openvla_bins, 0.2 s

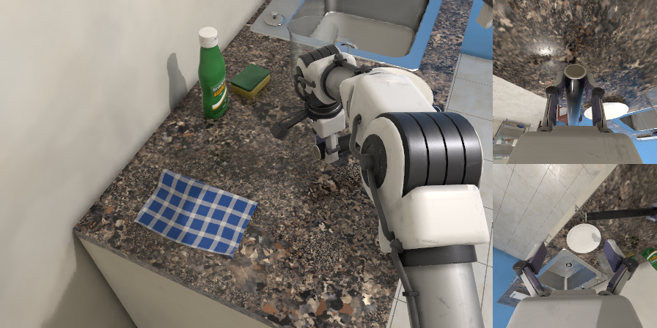R 460 -255 746, 3 64 77, -94 27 -19, 96. L 164 -32 872, 19 56 81, -36 -72 59, 33. Camera 738, -3 -64 -77

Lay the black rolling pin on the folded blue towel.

128 128 128 128 128 128 255 124 131 111 123 96 88 0
